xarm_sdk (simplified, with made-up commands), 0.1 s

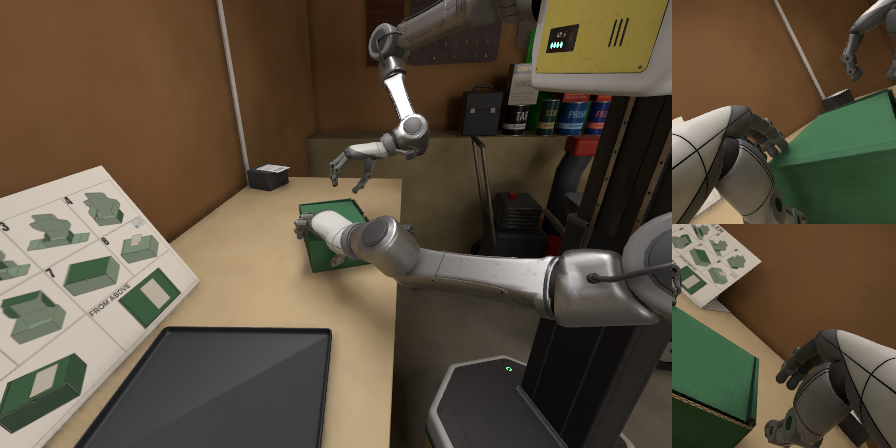R 471 -334 968, 43 -12 -90, 89 -13 44, 46, tips 13 20 134, 25 81 136, 6 82 136, -11 81 132. L 573 -100 914, 20 -58 -79, -51 62 -59, 75, tips 11 -5 134, 25 -97 135, 6 -97 135, -11 -97 131. Camera 636 527 1263, -14 -89 -43, -98 17 -4
right.set_servo_cartesian([471.2, -334.1, 968.2, 153.8, 2.8, 80.5])
right.set_gripper_position(373)
right.move_thumb(13.5, 19.6, 134.3)
right.move_index(24.7, 80.8, 135.8)
right.move_middle(6.5, 81.9, 135.7)
right.move_ring(-11.1, 81.4, 131.8)
left.set_servo_cartesian([573.2, -99.7, 914.4, -143.0, -9.8, -148.0])
left.set_gripper_position(618)
left.move_thumb(11.2, -5.2, 133.9)
left.move_index(24.9, -96.9, 134.7)
left.move_middle(6.1, -96.8, 135.2)
left.move_ring(-11.5, -96.8, 130.9)

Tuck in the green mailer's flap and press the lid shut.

right.set_servo_cartesian([479.5, -376.9, 971.6, 150.1, 3.4, 76.5])
right.set_gripper_position(302)
right.move_thumb(14.0, 27.8, 132.8)
right.move_index(24.7, 75.5, 134.8)
right.move_middle(6.5, 78.9, 134.7)
right.move_ring(-11.1, 80.3, 130.8)
left.set_servo_cartesian([573.3, -99.6, 914.5, -143.0, -9.8, -148.0])
left.set_gripper_position(614)
left.move_thumb(11.3, -5.1, 133.9)
left.move_index(24.9, -96.7, 135.7)
left.move_middle(6.1, -96.6, 135.2)
left.move_ring(-11.5, -97.0, 130.9)
